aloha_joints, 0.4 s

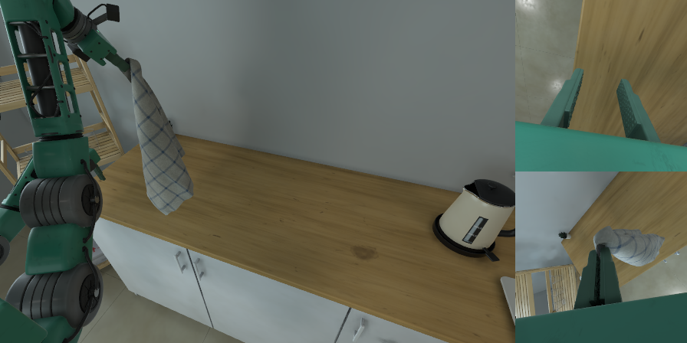R joints -28 87 26 41 93 156 158, 594 -4 1439, 64 -1 -77, -41 -85 -33, 2. L joints 6 4 87 27 122 146 26, 545 290 991, 10 0 -100, 100 0 10, 48. Torso joints 232. Base. Camera 69 -570 1655, 72 29 -63, 36 -93 -3
[0.101, 0.067, 1.511, 0.472, 2.125, 2.550, 0.450, 0.47, -0.489, 1.520, 0.453, 0.708, 1.624, 2.720, 2.760, 0.02, 0.232, 0.000, 0.000, 0.000]

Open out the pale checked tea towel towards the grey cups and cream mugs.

[0.101, 0.067, 1.511, 0.472, 2.125, 2.550, 0.450, 0.47, -0.489, 1.520, 0.452, 0.708, 1.623, 2.720, 2.761, 0.00, 0.232, 0.000, 0.000, 0.000]
